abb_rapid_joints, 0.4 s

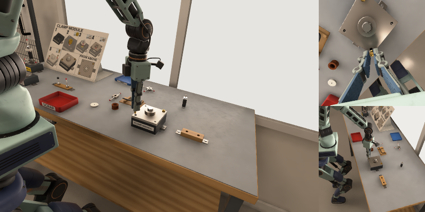R joints 61 20 42 122 -19 45 -158, 387 -160 102, 0 0 -100, -48 -88 0, 11. Torso joints 303. Base. Camera -116 -554 468, 76 43 -49, 54 -83 11
MoveAbsJ [61.3,20.0,42.5,121.9,-19.2,44.7,-157.9], vmax, fine, tool0;
g_MoveTo 10.8;
Set_torso [303.5];
Set_base [0.0,0.0,0.0];

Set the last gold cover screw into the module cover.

MoveAbsJ [59.9,21.5,41.4,122.2,-20.8,43.2,-156.2], vmax, fine, tool0;
g_MoveTo 0.3;
Set_base [-0.1,0.2,0.0];
